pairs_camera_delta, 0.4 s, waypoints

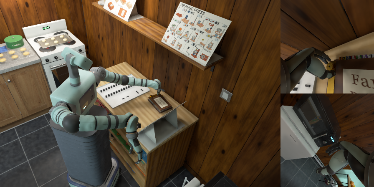R -32 341 1123, -26 84 48, 59 53 -61, 55, tips 13 6 105, 18 73 105, 4 74 106. L 179 -5 2048, -3 76 65, -33 61 -72, 30, tips 13 -18 104, 20 -60 105, 5 -61 105. Base. Camera 1391, 3 -76 -65

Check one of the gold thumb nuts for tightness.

R: position x=-1 y=+0 z=+0 rotation rx=+0.2 ry=-0.2 rz=+0.2 grip=+1 thumb thumb_x=+0 thumb_y=+0 thumb_z=+0 index index_x=+0 index_y=+0 index_z=+0 middle middle_x=+0 middle_y=+0 middle_z=+0 | L: position x=+0 y=+2 z=+1 rotation rx=+0.2 ry=-0.1 rz=+0.4 grip=-9 thumb thumb_x=+0 thumb_y=-5 thumb_z=+0 index index_x=+0 index_y=+5 index_z=+0 middle middle_x=+0 middle_y=+5 middle_z=+0 | base forward=-1 left=+0 turn_left=+0.0
